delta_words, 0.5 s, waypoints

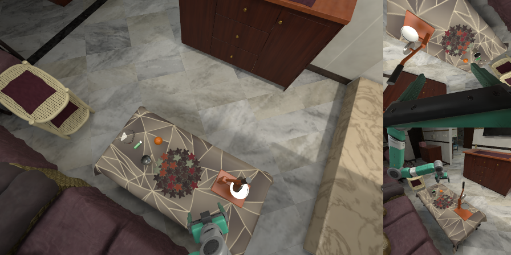R 51 716 -68, -7 91 40, -95 6 -30, 110. Base. Camera 1283, 0 93 36, 100 0 0

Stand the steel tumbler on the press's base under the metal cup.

R left 54 up 14 away 21 tipaway 5 ccw 3 tipleft 5
